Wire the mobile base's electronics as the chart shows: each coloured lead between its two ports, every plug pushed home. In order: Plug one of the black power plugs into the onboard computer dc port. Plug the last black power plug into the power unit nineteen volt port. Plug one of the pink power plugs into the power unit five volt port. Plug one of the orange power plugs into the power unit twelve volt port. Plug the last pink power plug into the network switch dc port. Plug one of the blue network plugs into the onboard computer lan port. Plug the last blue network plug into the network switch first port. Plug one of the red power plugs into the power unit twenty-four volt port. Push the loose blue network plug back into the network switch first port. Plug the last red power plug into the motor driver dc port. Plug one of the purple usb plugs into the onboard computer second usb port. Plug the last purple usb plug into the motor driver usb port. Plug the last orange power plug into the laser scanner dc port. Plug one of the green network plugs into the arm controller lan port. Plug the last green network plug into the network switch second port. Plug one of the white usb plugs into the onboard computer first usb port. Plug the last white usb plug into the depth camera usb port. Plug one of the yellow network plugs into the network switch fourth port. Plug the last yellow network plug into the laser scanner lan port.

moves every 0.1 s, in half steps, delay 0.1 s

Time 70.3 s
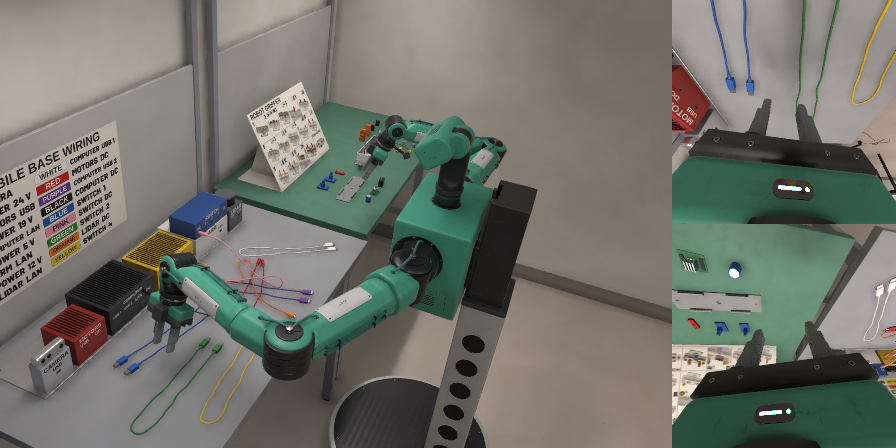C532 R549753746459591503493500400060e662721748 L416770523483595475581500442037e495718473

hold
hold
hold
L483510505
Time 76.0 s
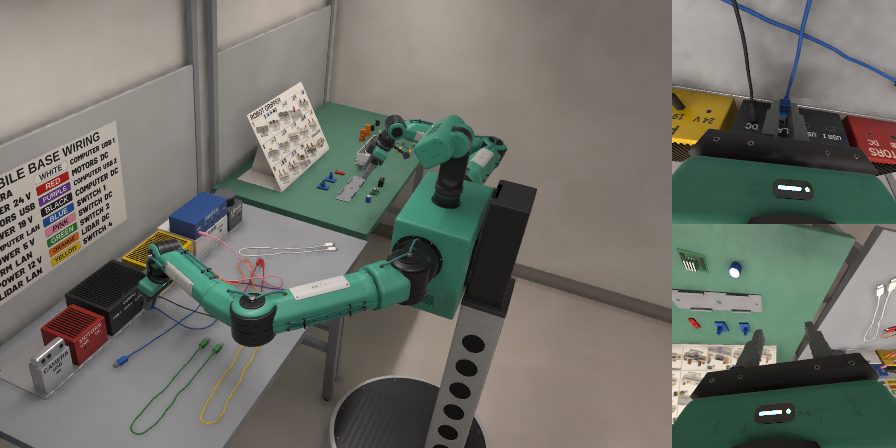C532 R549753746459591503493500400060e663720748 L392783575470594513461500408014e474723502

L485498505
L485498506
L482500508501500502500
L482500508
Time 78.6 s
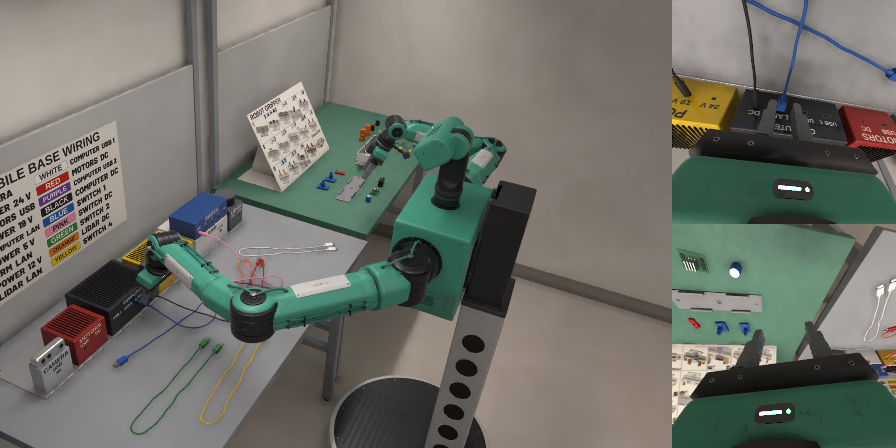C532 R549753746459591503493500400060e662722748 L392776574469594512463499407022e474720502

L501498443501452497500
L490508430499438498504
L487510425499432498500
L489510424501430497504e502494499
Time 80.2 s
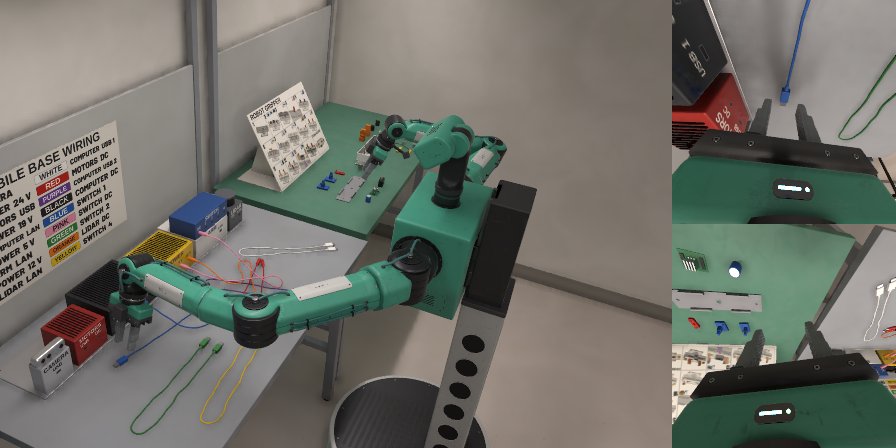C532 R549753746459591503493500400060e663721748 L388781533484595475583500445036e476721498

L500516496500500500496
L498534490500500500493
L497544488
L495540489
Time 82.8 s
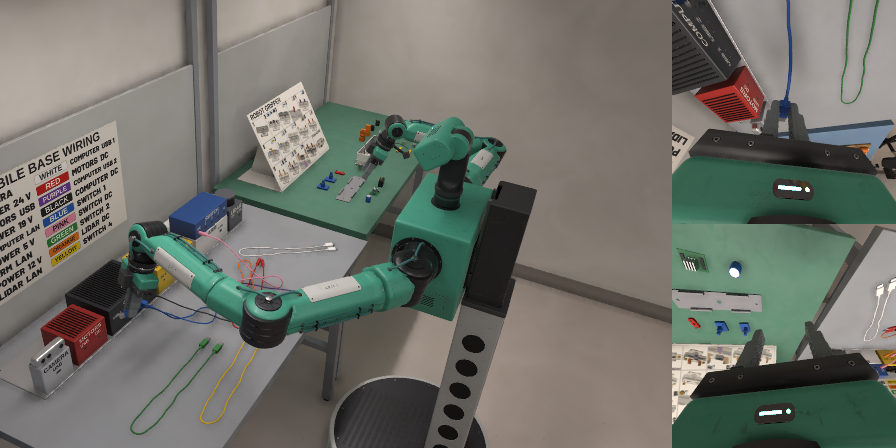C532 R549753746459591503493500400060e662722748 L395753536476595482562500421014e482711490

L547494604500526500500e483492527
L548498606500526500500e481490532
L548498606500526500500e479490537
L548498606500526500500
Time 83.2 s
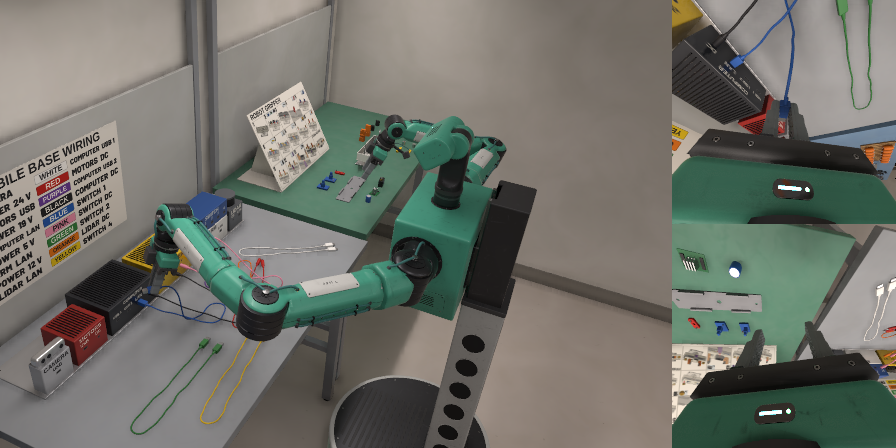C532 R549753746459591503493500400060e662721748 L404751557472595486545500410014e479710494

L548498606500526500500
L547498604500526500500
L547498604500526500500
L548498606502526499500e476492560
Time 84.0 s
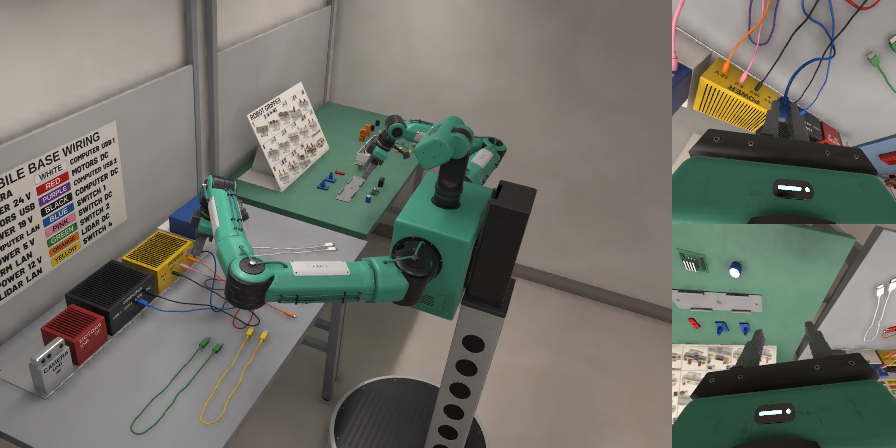C532 R549753746459591503493500400060e662721748 L423751603469595497508500400014e469707516

L545500605500526500500e484496579
L547498604502526499500e487494582
L548498606503526501500e491496580
L543504605503528501500e493502586
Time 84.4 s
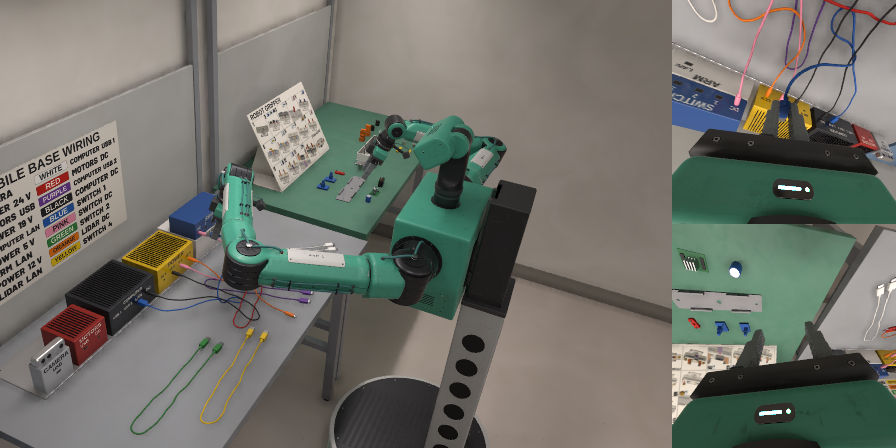C532 R549753746459591503493500400060e662721748 L432752625469595503489499401014e466707532

L534512599501528502500e496508582
L510532578500526500500e498520566
L483552557502524499500e498530551
L459558537503518501500
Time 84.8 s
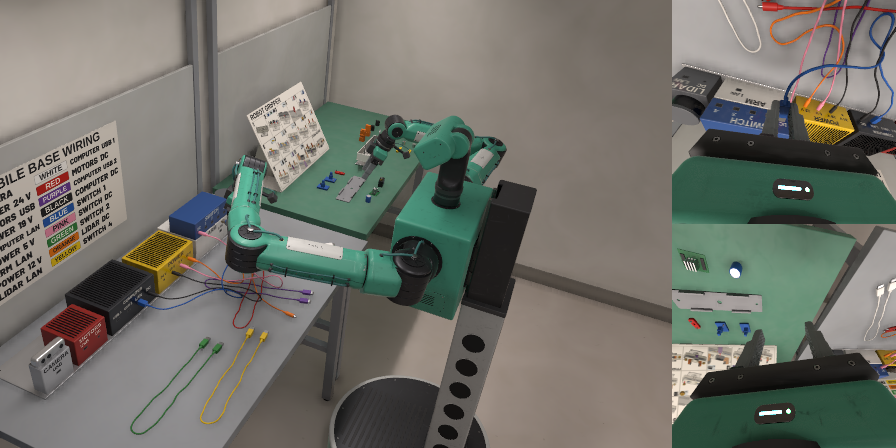C532 R549753746459591503493500400060e662721748 L439755646469595509470499405014e465708548

L452552525501512502500
L457538516
L468524512
L481510506
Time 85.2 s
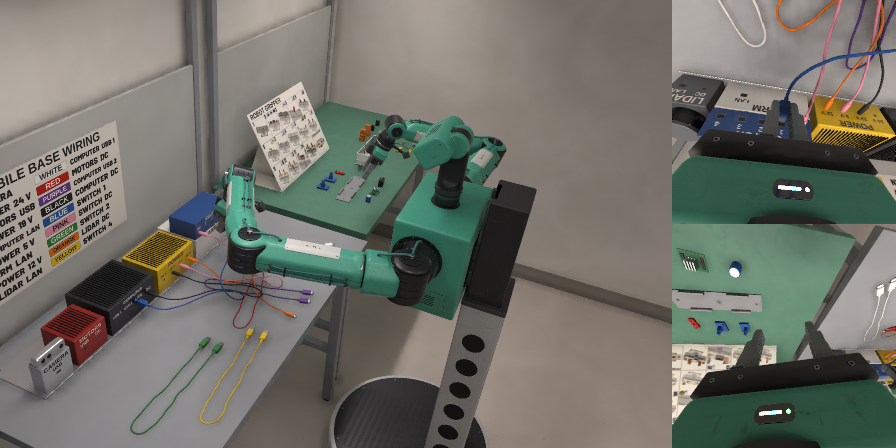C532 R549753746459591503493500400060e662721748 L430766653471595512461499408014e465714555

hold
hold
hold
hold
L500498496
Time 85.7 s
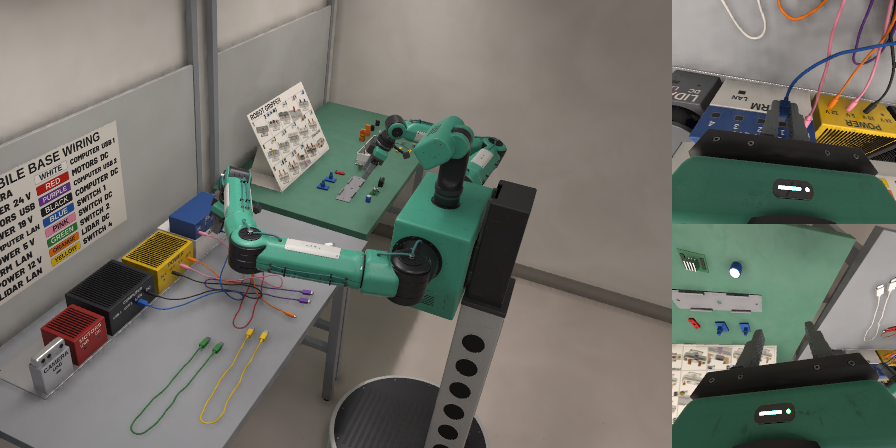C532 R549753746459591503493500400060e662721748 L427768654470595512461499408014e465716556

hold
hold
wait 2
L499498498
L492498497502500499500
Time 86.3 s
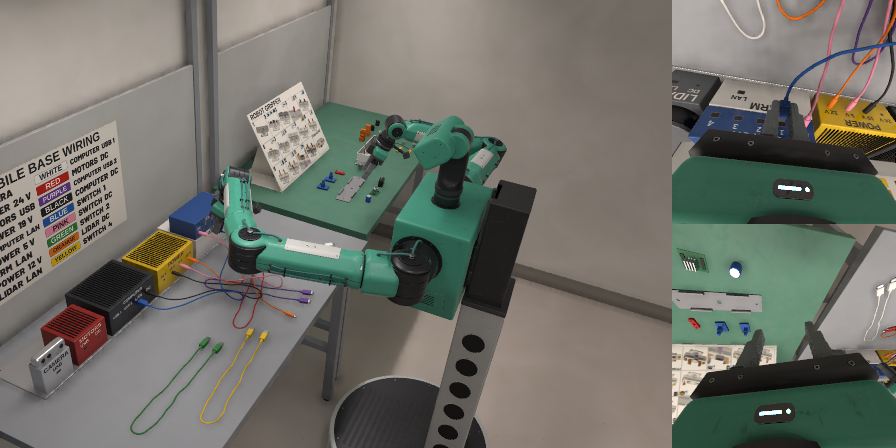C532 R549753746459591503493500400060e662721748 L427768654470595512461499408014e465716556

L484498498
L480498500
L484500503
L485498505
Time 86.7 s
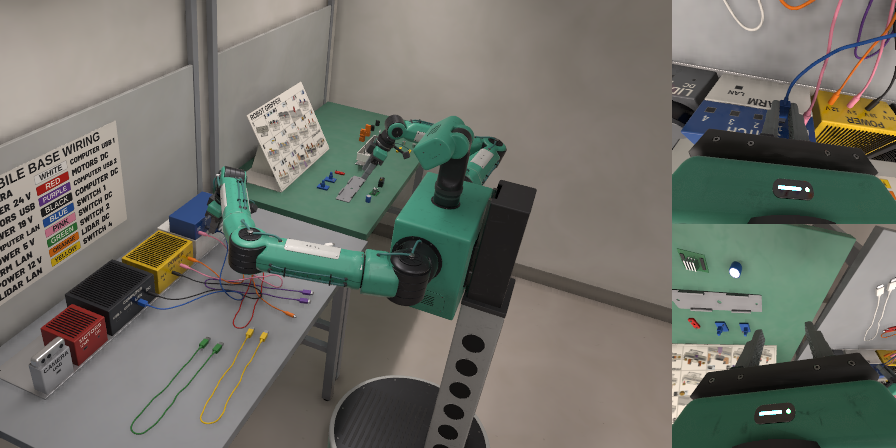C532 R549753746459591503493500400060e662721748 L424768654471595513461500408014e465716557

L483498505
L481496506501500502500
L480496504502500504500
L482496503
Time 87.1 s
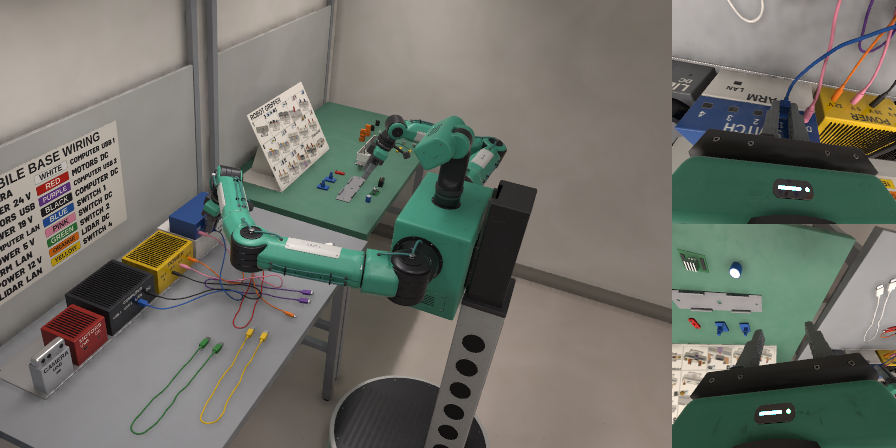C532 R549753746459591503493500400060e662721748 L421768655471595512461500408014e465717560

hold
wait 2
L497498497502500504500
L504498494
L506498493501500502500e499492494
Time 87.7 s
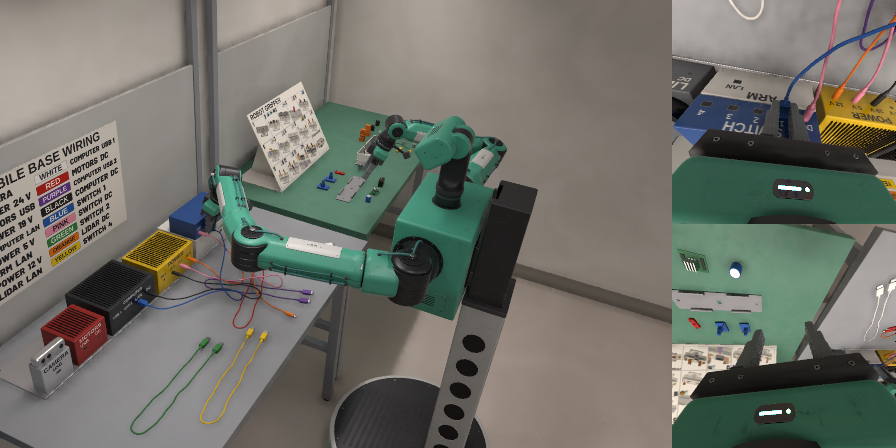C532 R549753746459591503493500400060e662721748 L421768656471595512461500408014e465717560

hold
hold
hold
L505496496500500500514
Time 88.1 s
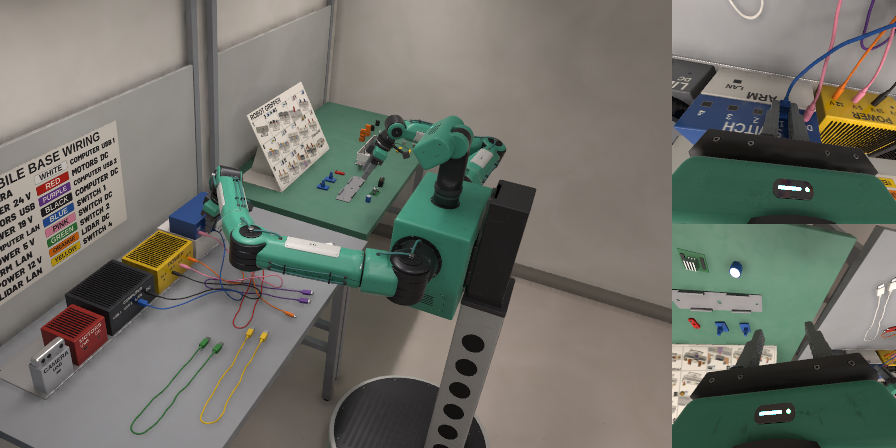C532 R549753746459591503493500400060e662721748 L421768656471595513461500408014e465716559

hold
L505496496500500500496
hold
L504494498
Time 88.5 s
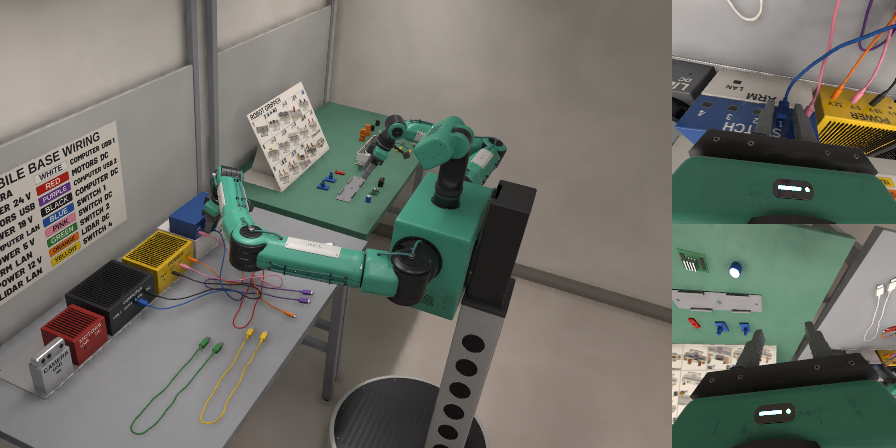C532 R549753746459591503493500400060e662721748 L421768655470595513461500408028e465716559

L509478496
L518462492
L540454483500506500500
L561458476500516500509
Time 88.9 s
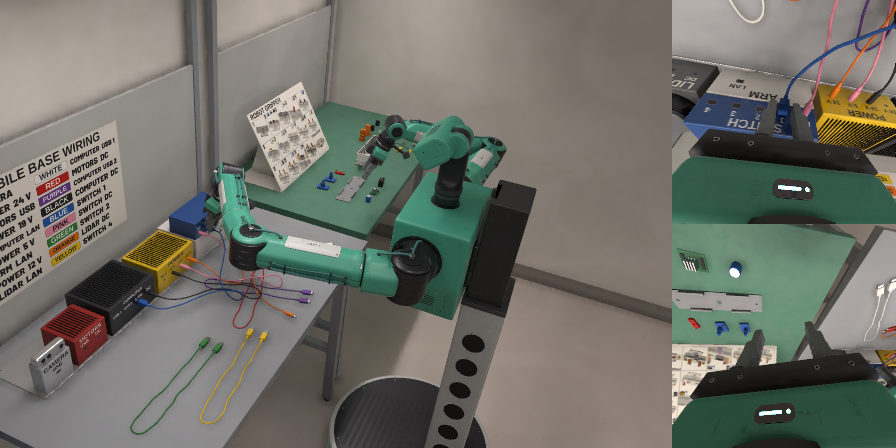C532 R549753746459591503493500400060e662721748 L423764655470595513461500408022e465714558

L580476472502534504500
L588498473504552505500e496502436
L589526475504562505500
L587548475503564503500
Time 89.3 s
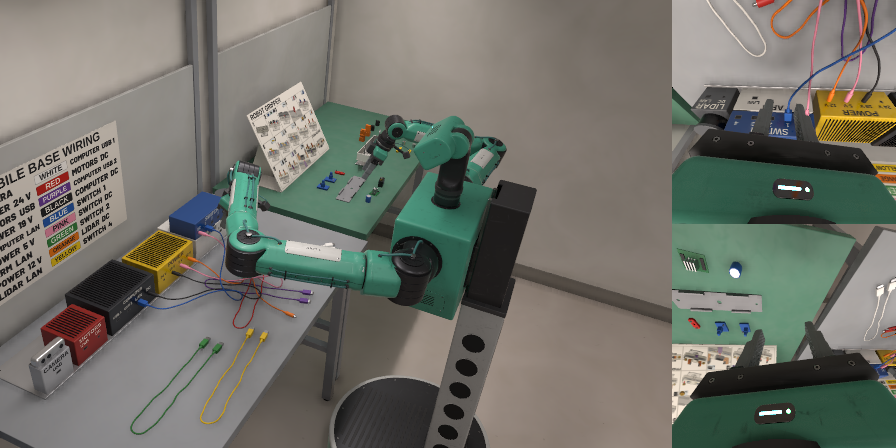C532 R549753746459591503493500400060e662721748 L438759650472594520441500419031e465712546

L583566475505564502500
L579574477505564502505
L573570477505558502500e505544452
L564558481505552502500e506532463
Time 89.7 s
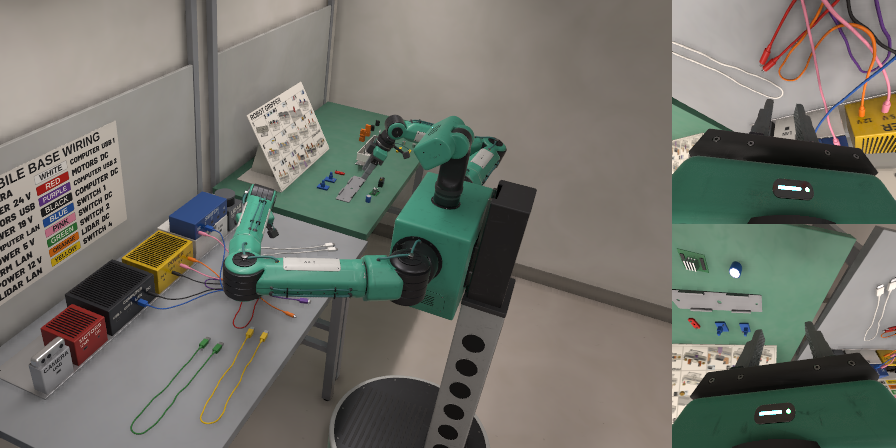C532 R549753746459591503493500400060e662721748 L456771646482592534411500454031e465721534

L546540485504538500500
L531526491504526498505
L515512494502512499505
L507504497500504500497
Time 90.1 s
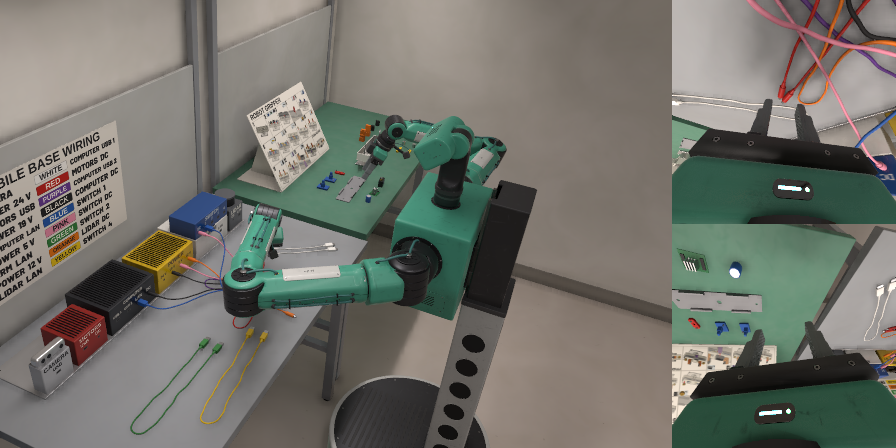C532 R549753746459591503493500400060e662721748 L466781643492591541402500482036e466726528

hold
L501498497
hold
hold
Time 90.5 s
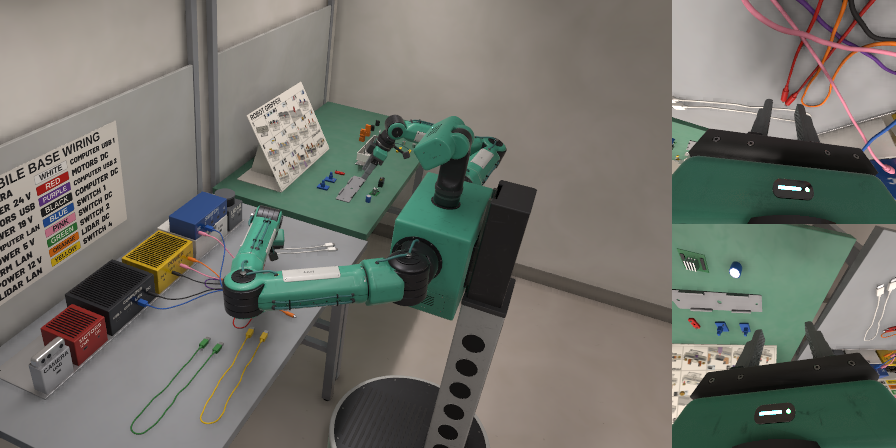C532 R549753746459591503493500400060e662721748 L466782643493591541401500484033e466727527

hold
L501508493493500499491
L503520488486500497483
L503532488483500496500
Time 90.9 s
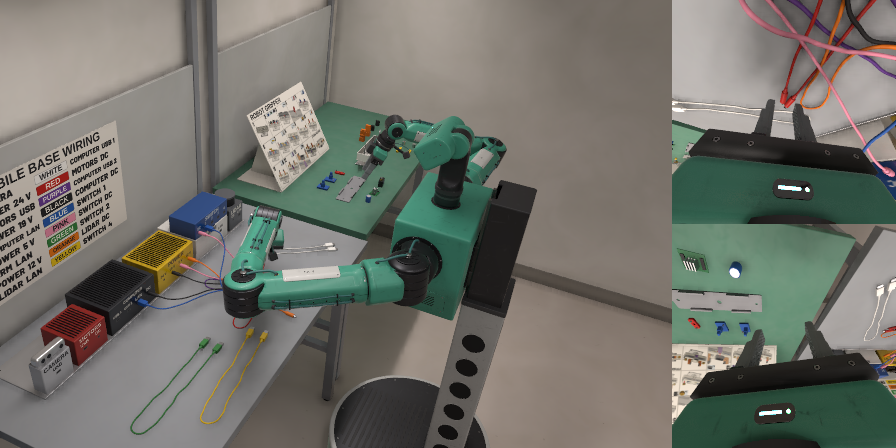C532 R549753746459591503493500400060e662721748 L466783642494592538401500484017e466726528

L500536489484500498500
L498536496
L500532504496500500500
L499522509
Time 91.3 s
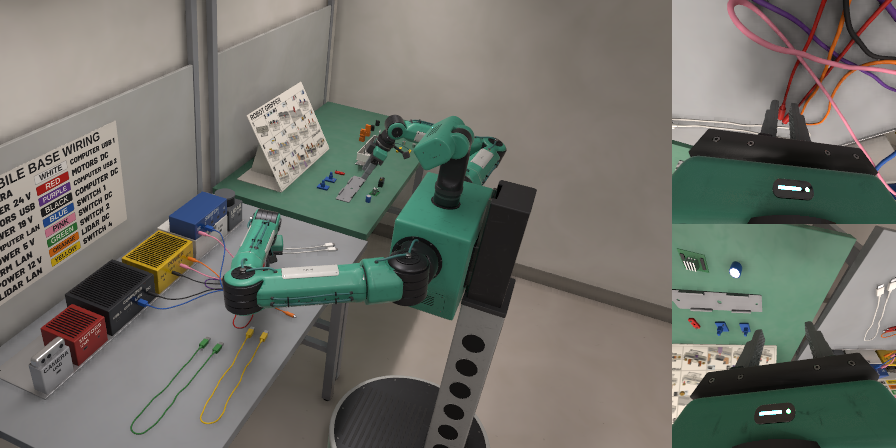C532 R549753746459591503493500400060e662721748 L466790641495595530401500484016e465728532

L498510516
L498502520
L498498520
L496498521
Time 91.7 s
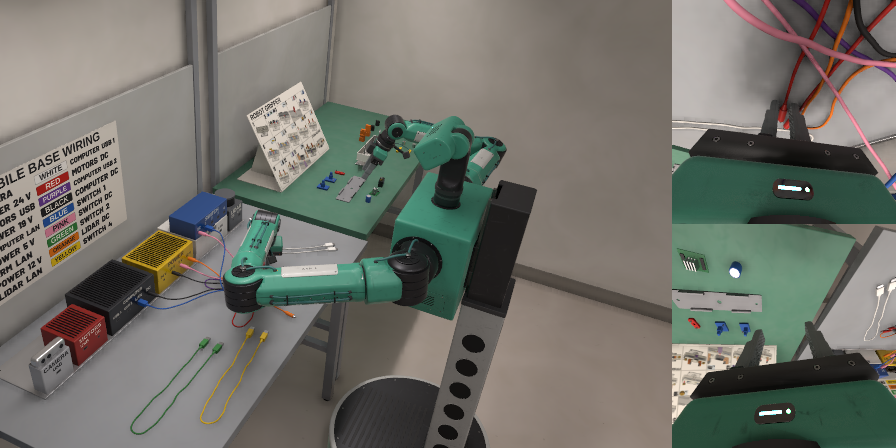C532 R549753746459591503493500400060e662721748 L466793645495596529401500484016e465730536

L497498519
L500498511
hold
hold
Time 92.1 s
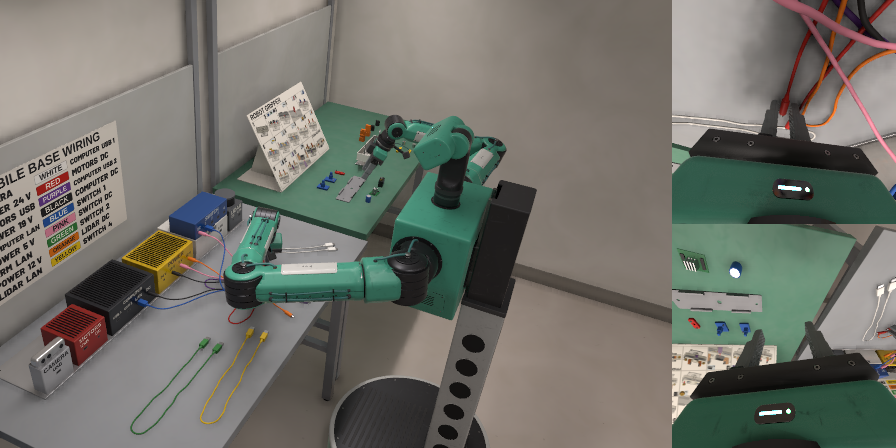C532 R549753746459591503493500400060e662721748 L465793649495596529401500484016e465730540

hold
L499500494
L501500491500502500484
L501498493
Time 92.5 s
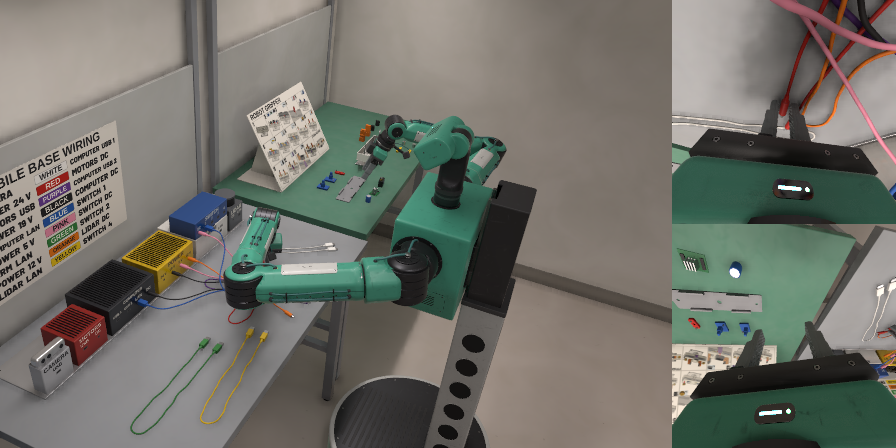C532 R549753746459591503493500400060e662721748 L465793648495596529401500484016e465730540

hold
hold
hold
hold
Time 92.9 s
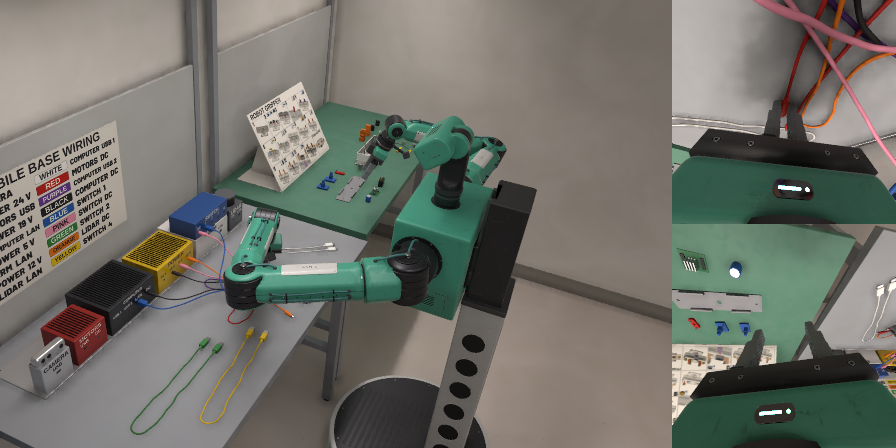C532 R549753746459591503493500400060e662721748 L465793648496596529401500485010e465730539

L500476496e498482496
L494450492500496500500
L480426478500484500500
L465418465500472500500
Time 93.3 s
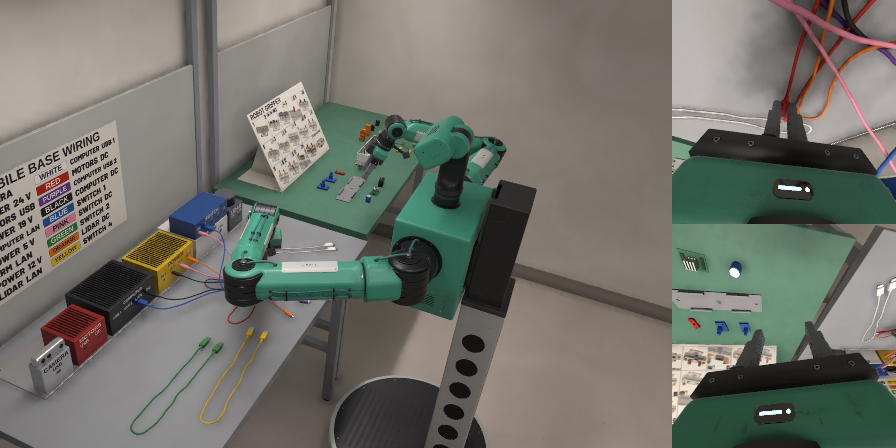C532 R549753746459591503493500400060e662721748 L464786647495596529402500482010e465727538

L452412455500466500500
L447418449500464500500e505454461
L439432444500462500500
L432452438500460500500
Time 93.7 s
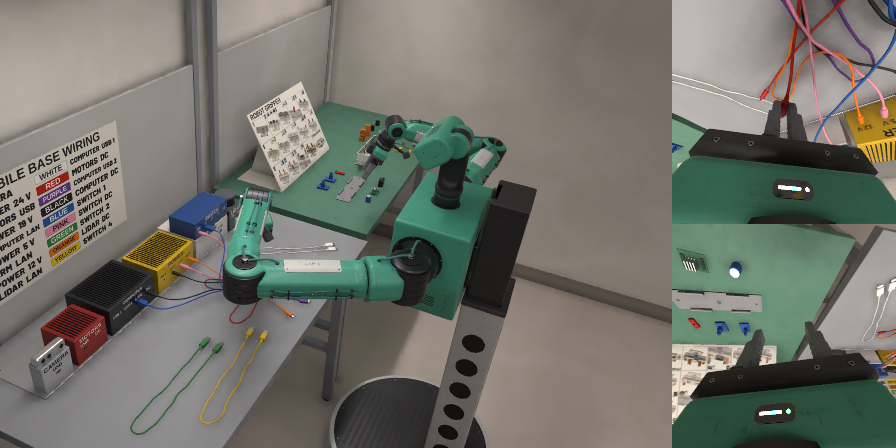C532 R549753746459591503493500400060e662721748 L454769637488596527409500459010e465718531

L424474430500460500500
L418490422500462500500
L418498420500462500500e510496458
L417504423500462500500e510498463
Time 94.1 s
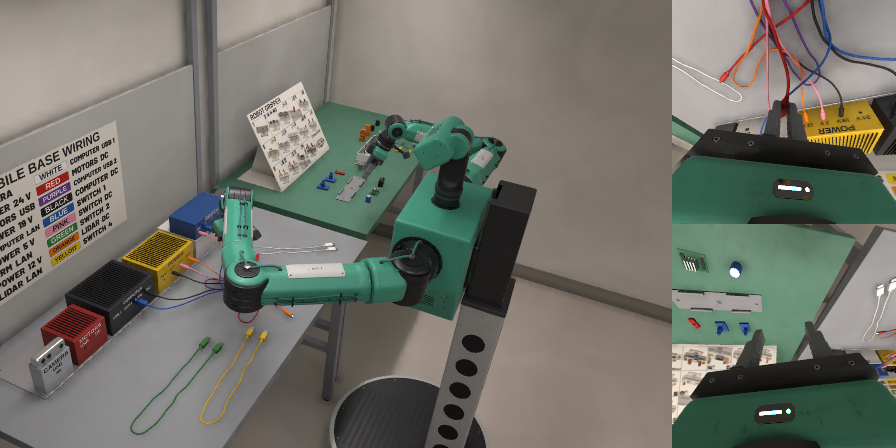C532 R549753746459591503493500400060e662722748 L438765623481596522424501435010e467716520

L420514426500462500500e508504473
L425530428498462501500e508516473
Re496502502 L428544433498462501500e505518482
L431556441500464500500e502524490
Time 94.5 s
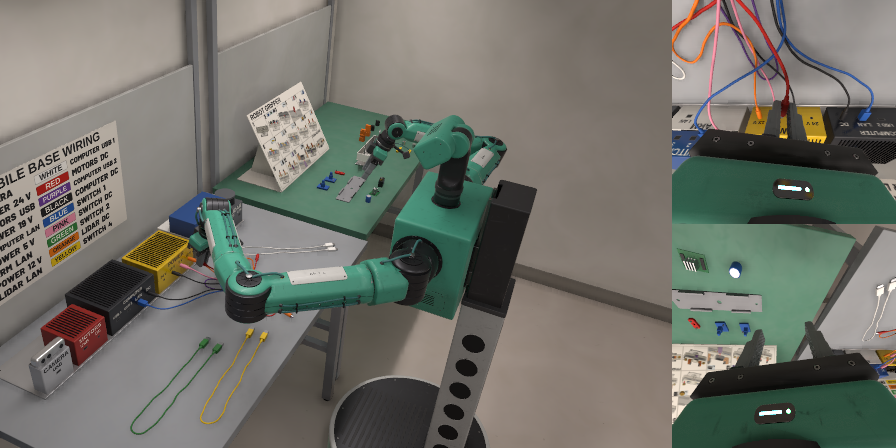C532 R549753746459591503493500400060e663721748 L421769608476596516445500416010e470716513

L436556462500472500500e497524508
L442546486501484502500
L454536505499494503500
L467524510
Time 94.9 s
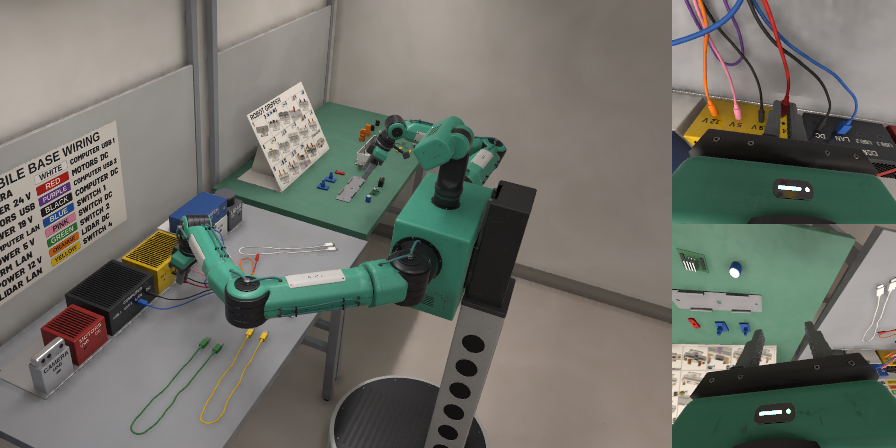C532 R549753746459591503493500400060e662722748 L408781601474596512461500408010e469721514

L483510507
hold
hold
hold
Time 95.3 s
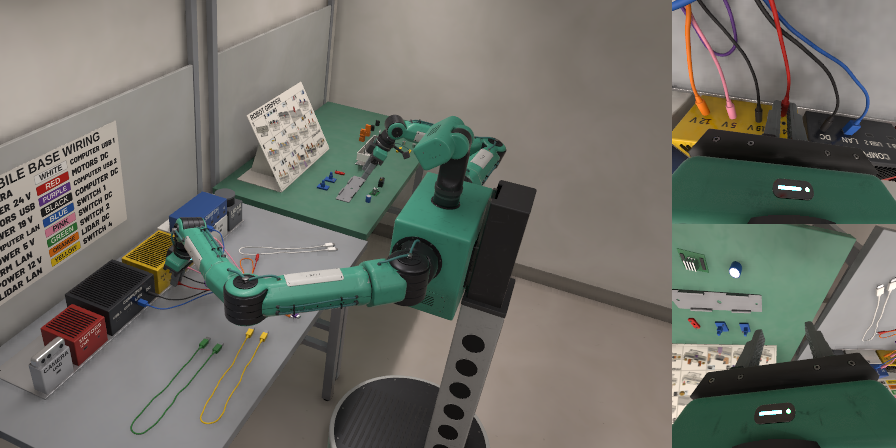C532 R549753746459591503493500400060e662722748 L405783603473596511461500408010e468723517

hold
hold
L490498498
L481498495503500501500
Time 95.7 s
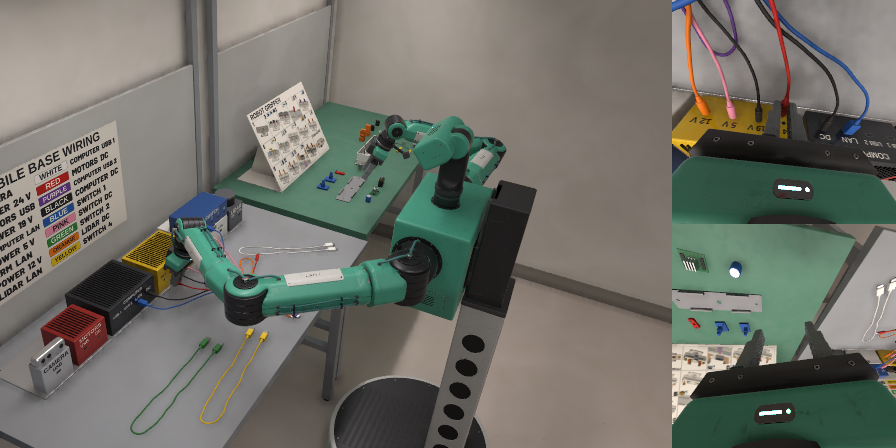C532 R549753746459591503493500400060e662722748 L404783603473596511461500408010e468723517

L480500498
L483500501
L485498505501500502500
L485496506
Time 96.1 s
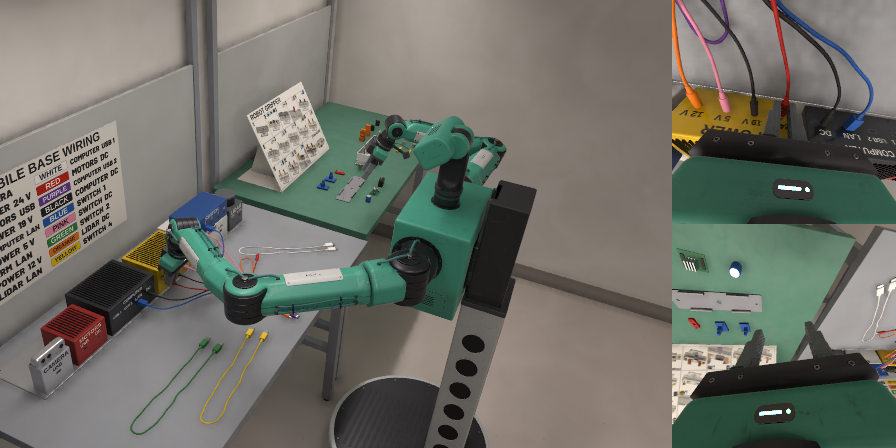C532 R549753746459591503493500400060e662722748 L400783603473596512460501408010e468723519

L483496505
L481496506502500504500
hold
L490496502
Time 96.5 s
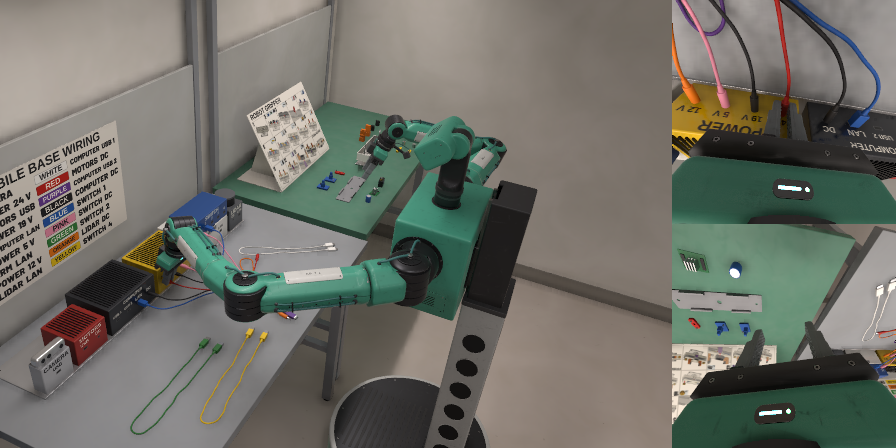C532 R549753746459591503493500400060e662722748 L398783604474596512461500408010e467724522

hold
hold
L497496499
L505496496502498504500
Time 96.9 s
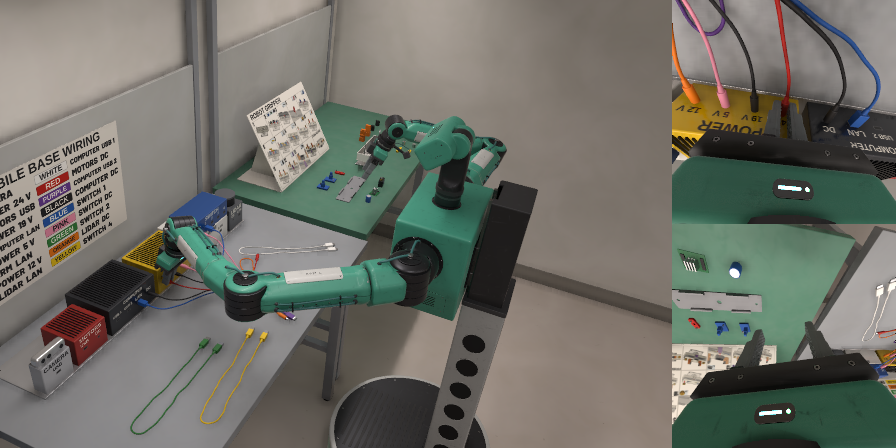C532 R549753746459591503493500400060e662722748 L398783604474596512461500408010e467724522

L507496495501500502500
hold
L506496498500500500500
hold
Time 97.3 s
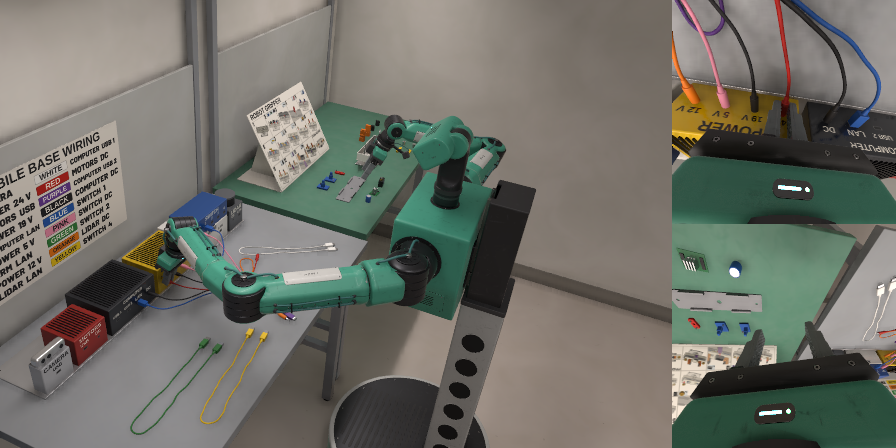C532 R548753746459591503493500400060e662722748 L398783604472595512461500408010e467724521

hold
hold
L505496496500500500514
L505496496499500498503
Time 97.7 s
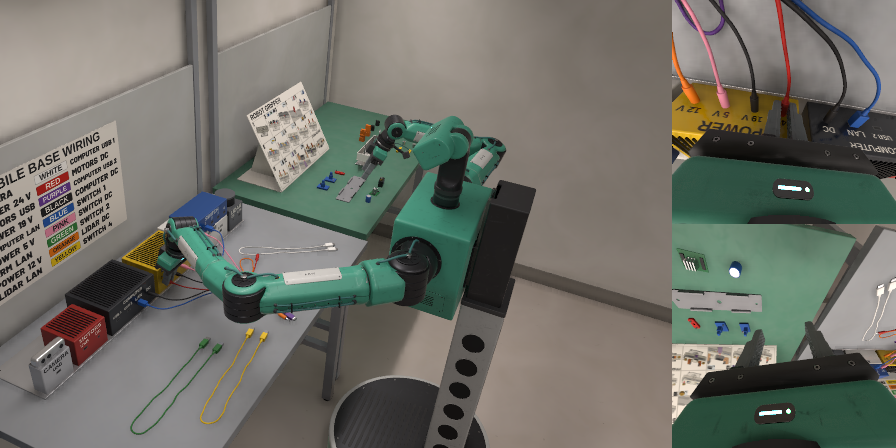C532 R549753746459591503493500400060e662722748 L398783604472595512461500408010e467724521

L505496496499500498507
L504496498
L503496497
L508482494e499486498
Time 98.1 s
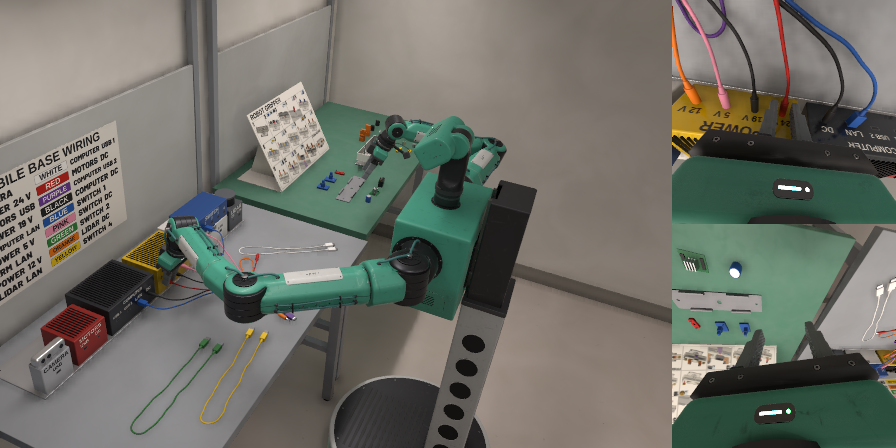C532 R549753746459591503493500400060e662722748 L399783603473596512461500408018e467724521

L516464491
L533454495500504500500
L550462500500510500504
L568476527500524500500
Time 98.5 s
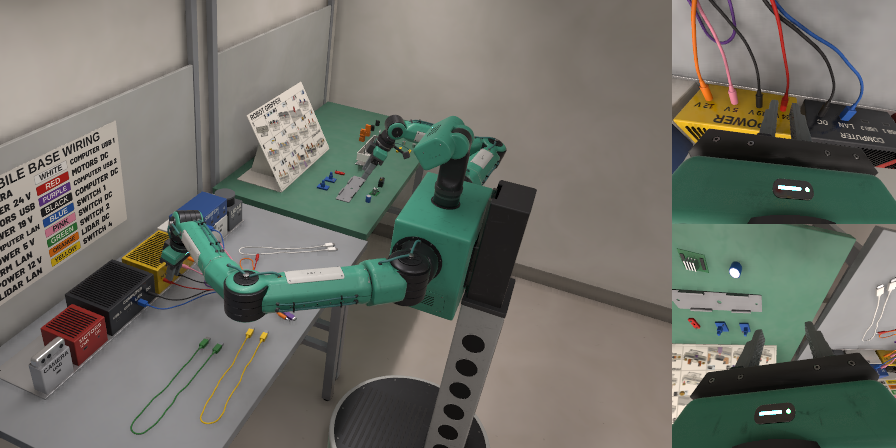C532 R549753746459591503493500400060e662722748 L404776603473596512459500409018e468720518

L582496558500542500506
L595506583500554500500e491504525
L600510590502556499503e490502533
L601510592502558499500
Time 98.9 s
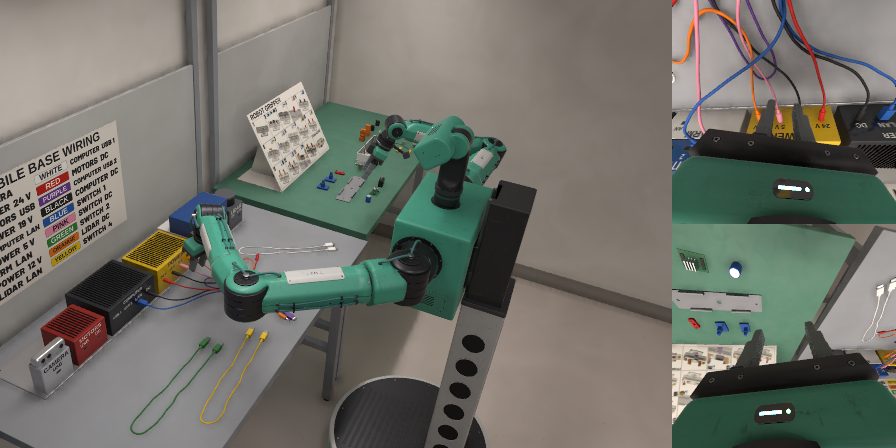C532 R549753746459591503493500400060e662722748 L421775616477595520433500425028e468720518

L601510587499558498503
L601508587500558500500
L601508587500558500500e489506561
L597510584502556499500
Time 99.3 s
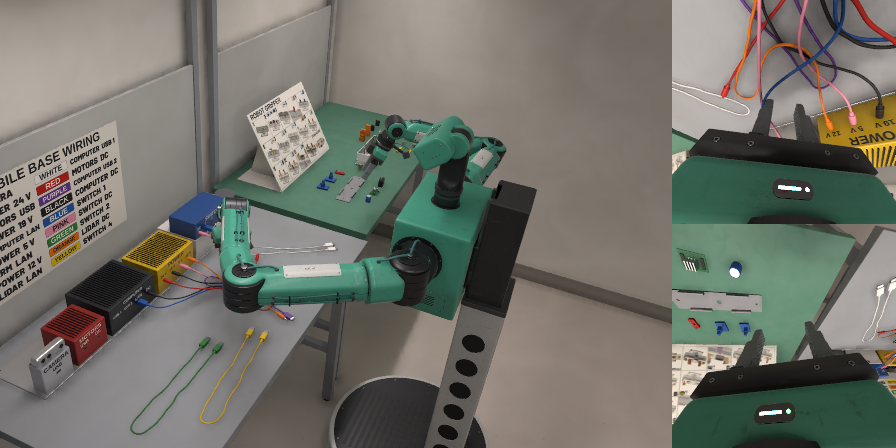C532 R549753746459591503493500400060e662722748 L442777635487595527409500459031e466722527

L592512578499556498500
L574514560499546498500
L554514540499534498504
L535510520502520499500
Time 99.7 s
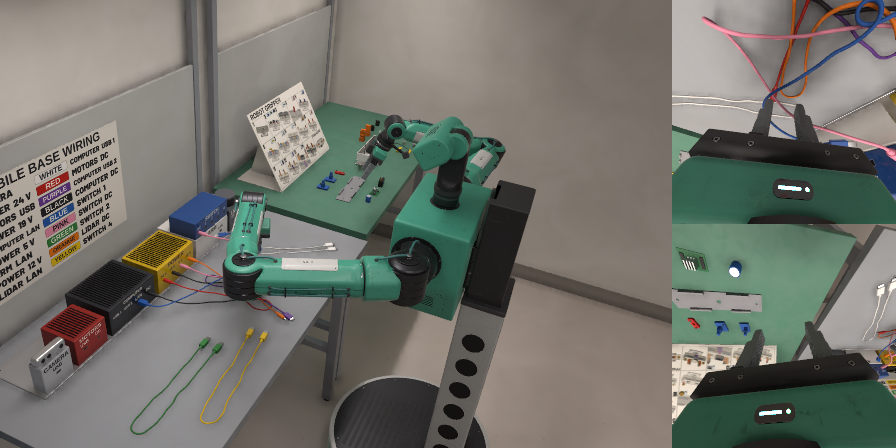C532 R548753746459591503493500400060e662722748 L458780650498596529400500493031e464723540

L511500506502508499500
hold
hold
hold
